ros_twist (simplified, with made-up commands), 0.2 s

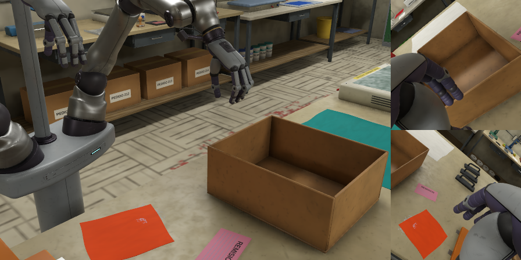R 395 -242 377, 0 0 -100, 98 -22 0, 106, tips 16 -12 136, 28 115 137, 5 116 138, -18 116 134. L 630 104 215, -1 0 -100, -97 23 1, 42, tips 17 -22 137, 25 -79 138, 6 -81 137, -15 -82 134. Camera 1109 -880 608, -46 78 -42, 86 50 0

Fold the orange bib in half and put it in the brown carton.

right_twist: {linear: {x: 0.000, y: 0.000, z: 0.000}, angular: {x: 0.00, y: 0.00, z: 0.00}}
right_gripper: {position: 0.106}
right_thumb: {thumb_x: 0.000, thumb_y: 0.000, thumb_z: 0.000}
right_index: {index_x: 0.000, index_y: 0.000, index_z: 0.000}
right_middle: {middle_x: 0.000, middle_y: 0.000, middle_z: 0.000}
right_ring: {ring_x: 0.000, ring_y: 0.000, ring_z: 0.000}
left_twist: {linear: {x: 0.191, y: 0.037, z: -0.122}, angular: {x: 0.00, y: 0.00, z: 0.00}}
left_gripper: {position: 0.041}
left_thumb: {thumb_x: 0.000, thumb_y: 0.001, thumb_z: -0.002}
left_index: {index_x: -0.001, index_y: -0.001, index_z: -0.002}
left_middle: {middle_x: 0.000, middle_y: -0.001, middle_z: 0.003}
left_ring: {ring_x: 0.000, ring_y: 0.000, ring_z: 0.000}
